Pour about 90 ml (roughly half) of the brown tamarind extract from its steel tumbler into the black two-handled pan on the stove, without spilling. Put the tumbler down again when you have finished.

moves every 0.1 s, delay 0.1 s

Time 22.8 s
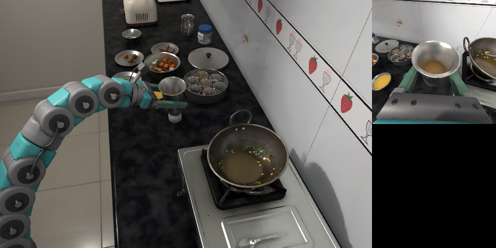C545 R494659438578545543545506411061e401654368

R464512534496494500500
R465513534497493500500
R465514533498493500500
R466516533499493500500
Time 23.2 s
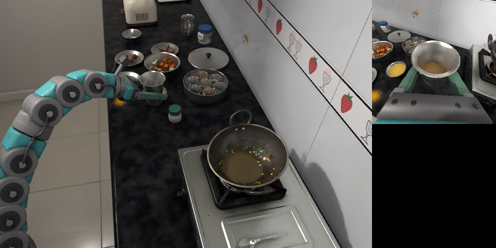C545 R477665454574548547554500416061e394656375

R466517534500493501500
R467518533500493501500
R468521533500493500500
R468524532500494500500
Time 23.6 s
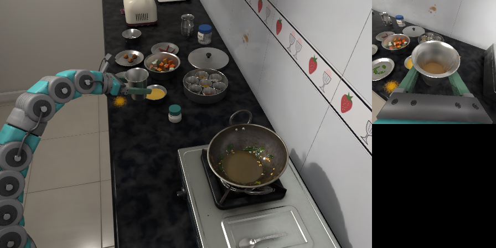C545 R462673469569548554562499422061e387660381

R469524531500494501500
R470526530500493501500
R472529529500493500500
R475530526500494500500
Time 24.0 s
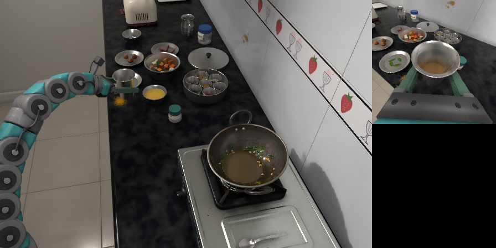C545 R448684484563549560569499428061e380665387

R479531522500495500500
R485531516500497501500
R489527511501497501500
R492523506e490514506
